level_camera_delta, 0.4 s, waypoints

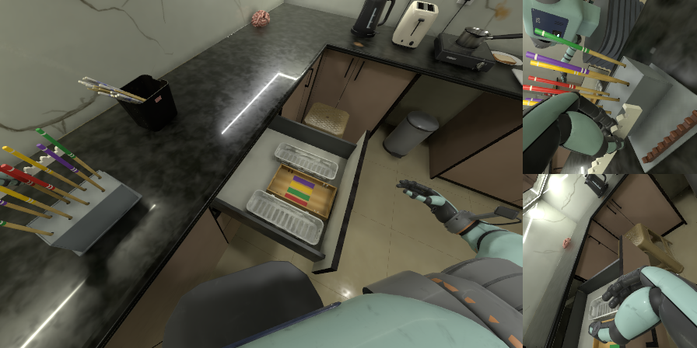R 424 409 230, -91 0 42, 38 43 82, 30, tips 13 18 104, 18 61 105, 3 61 106. L -519 355 199, 11 93 36, -94 -2 34, 2, tips 12 -32 105, 18 -46 106, 3 -48 105. Base. Camera 683, 4 84 54, 100 -5 0

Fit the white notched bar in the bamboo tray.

R500500500500500500501t500500500i500501500m500500500 L533378594498490503498t502484494i499510496m500504498 B500500500
